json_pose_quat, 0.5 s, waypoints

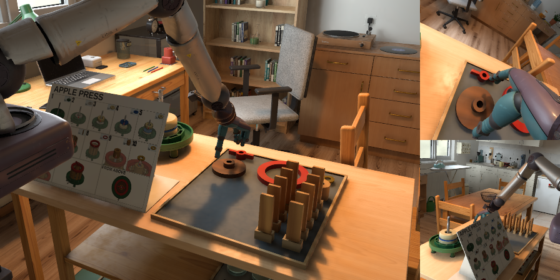R 669 -207 87, 2 8 -100, 97 -24 0, 96, tips 15 -12 123, 24 106 124, 6 107 125, -10 40 67, -22 39 61. Base. Camera -425 -663 651, 82 39 -41, 43 -90 1
{"arm": {"position": [0.669, -0.207, 0.087], "rotation": [0.026, -0.786, -0.617, -0.033], "gripper": 0.096, "thumb": [0.015, -0.012, 0.123], "index": [0.024, 0.106, 0.124], "middle": [0.006, 0.107, 0.125], "ring": [-0.010, 0.040, 0.067], "little": [-0.022, 0.039, 0.061]}, "base": [0.000, 0.000, 0.000]}

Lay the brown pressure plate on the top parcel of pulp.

{"arm": {"position": [0.670, -0.208, 0.057], "gripper": 0.067, "thumb": [0.015, 0.009, 0.124], "index": [0.023, 0.086, 0.126], "middle": [0.006, 0.087, 0.125], "ring": [-0.010, 0.040, 0.066], "little": [-0.021, 0.038, 0.061]}}
